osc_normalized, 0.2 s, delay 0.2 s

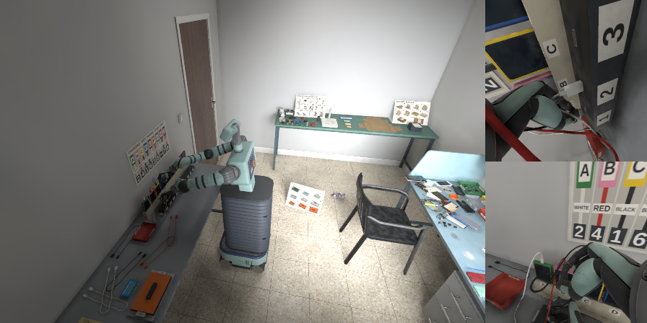R 592 241 1020, 6 71 -71, 100 0 8, 0, tips 15 32 91, 16 43 92, 6 37 54. L 597 276 845, -1 87 -50, -100 -4 -6, 2, tips 12 -30 104, 18 -44 106, 1 -44 105. Base. Camera -317 1488 2147, 18 -81 -55, -98 -21 -1

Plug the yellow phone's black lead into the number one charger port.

[0.000, 0.000, 0.000, 0.000, 0.000, 0.000, 1.00, 0.000, 0.000, 0.000, 0.000, 0.000, 0.000, 0.000, 0.000, 0.000, 0.000, 0.000, 0.000, 0.000, 0.000, 0.000, 1.00, 0.000, 0.000, 0.000, 0.000, 0.000, 0.000, 0.000, 0.000, 0.000, 0.000, 0.000, 0.000]
